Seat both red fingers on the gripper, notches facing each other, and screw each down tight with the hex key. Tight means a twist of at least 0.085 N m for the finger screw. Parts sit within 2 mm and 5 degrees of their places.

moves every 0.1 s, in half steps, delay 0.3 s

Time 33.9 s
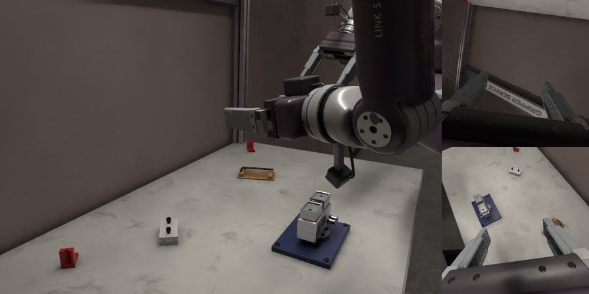C517 R560524458446576464438493578094e608417457 L514526384448513585416509447094e537451331

hold
hold
hold
R500502506498514492500
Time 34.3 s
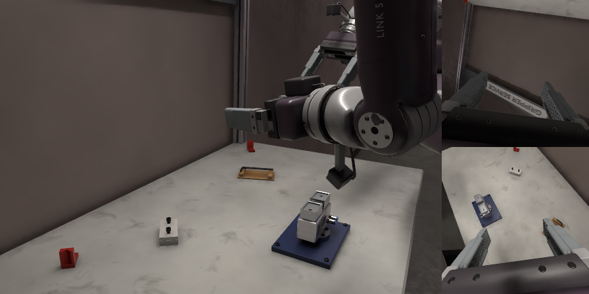C517 R560524457446576464438493578094e608417457 L514526384448513585416509447094e537451331

R496508518498530484488
R485526550498552474500
R473544584496568468492
R465552606496570472500
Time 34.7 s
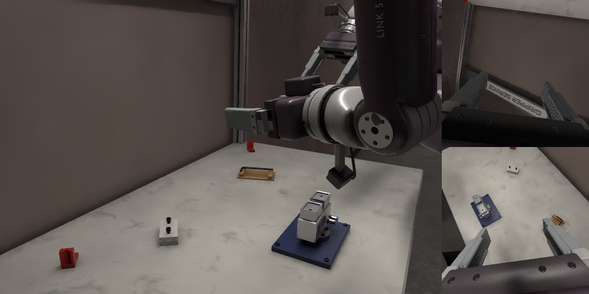C517 R560525458447578468444496583091e608416456 L514526384448513585416509447094e537451331

R461552616500564478492
R461552616502558484500
R461550614504554488493
R463548614506552490500
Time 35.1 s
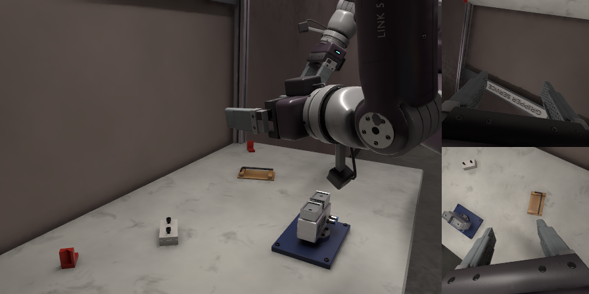C517 R553535477455588488488507599065e600419463 L514526384448513585416509447094e537451331

R463546616506552492493
R461546614508552494500
R461548616508552496494
R461550614510554498500
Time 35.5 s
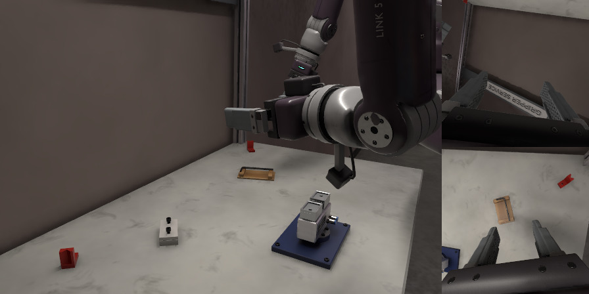C517 R545547502463593506529505596051e587428477 L514526384448513585416509447094e537451331

R461552614510554500500
R463554610512558504500
R465558608516562506500
R471558592518564508500
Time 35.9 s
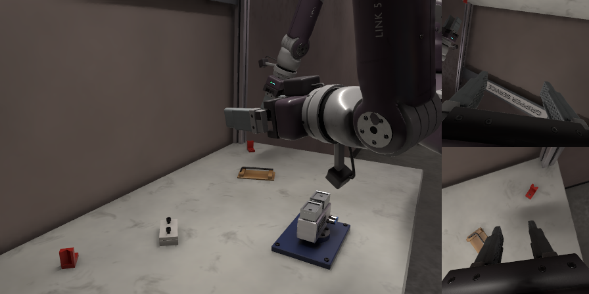C517 R536559527472593523564500577046e576442488 L514526384448513585416509447094e537451331

R479558572518564512500
R488550544518552512500
R496536520514534508500
R500516508510516506500
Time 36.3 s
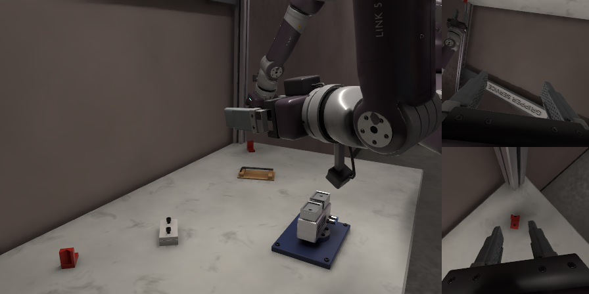C517 R530572546483590540589497545046e569464494 L514526384448513585416509447094e537451331

R500504502
R500498500502500500500
hold
hold
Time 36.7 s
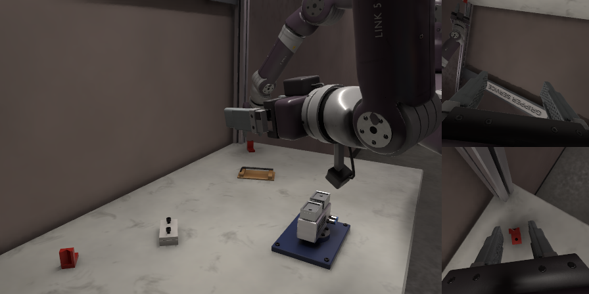C517 R528580552490585552598500518046e567479491 L514526384448513585416509447094e537451331

R498514496500502500496
R496530492500504500492
R498534496500504502500
R500530502500504502500
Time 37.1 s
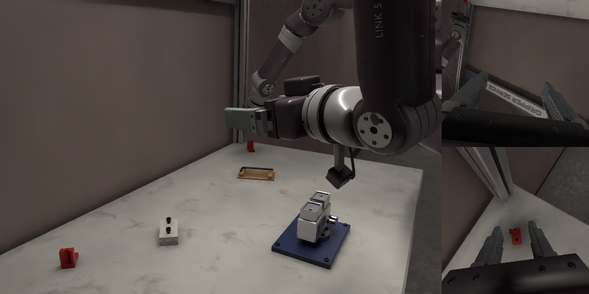C517 R528580552491585552598500518045e567479491 L514526384448513585416509447094e537451331

R502524504
R500518504
R500508502500500500500
R502500500
